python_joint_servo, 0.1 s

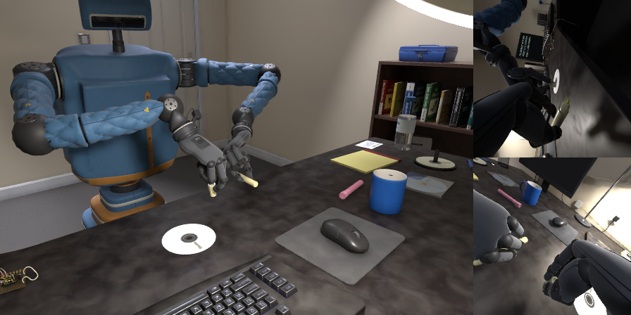R joints 86 15 -77 94 45 -76 64, 601 42 68, -4 11 -99, 96 27 0, 6, tips 17 32 123, 24 50 124, 6 61 124, -13 40 64. L joints 102 56 -113 120 9 -23 29, 592 151 57, 71 -3 -71, -16 97 -20, 4, tips 16 -30 124, 24 -58 125, 6 -44 68, -13 -41 60. Torso joints 206. Camera 1236 -378 407, -74 58 -33, 62 79 -1
right.servo_j([1.507, 0.259, -1.351, 1.648, 0.782, -1.324, 1.125])
right.gripper.move(0.006)
right.move_thumb(0.017, 0.032, 0.123)
right.move_index(0.024, 0.050, 0.124)
right.move_middle(0.006, 0.061, 0.124)
right.move_ring(-0.013, 0.040, 0.064)
left.servo_j([1.788, 0.978, -1.968, 2.090, 0.156, -0.393, 0.498])
left.gripper.move(0.004)
left.move_thumb(0.016, -0.030, 0.124)
left.move_index(0.024, -0.058, 0.125)
left.move_middle(0.006, -0.044, 0.068)
left.move_ring(-0.013, -0.041, 0.060)
torso.move(0.206)

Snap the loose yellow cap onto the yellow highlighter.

right.gripper.move(0.000)
right.move_thumb(0.018, 0.037, 0.122)
right.move_index(0.024, 0.049, 0.124)
right.move_middle(0.006, 0.057, 0.123)
right.move_ring(-0.013, 0.040, 0.061)
left.servo_j([1.789, 0.979, -1.968, 2.091, 0.157, -0.393, 0.498])
left.gripper.move(0.000)
left.move_thumb(0.017, -0.035, 0.123)
left.move_index(0.024, -0.053, 0.124)
